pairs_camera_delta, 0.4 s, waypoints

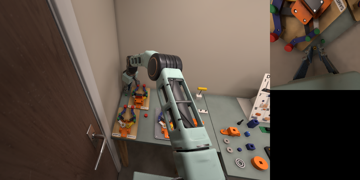R -57 -6 982, -16 58 80, -62 57 -54, 21. Base. Camera 1536, 0 -69 -73

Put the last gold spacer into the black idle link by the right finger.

position x=+0 y=+0 z=+0 rotation rx=+0.0 ry=+0.3 rz=+0.4 grip=-13 | base forward=+0 left=+0 turn_left=+0.0
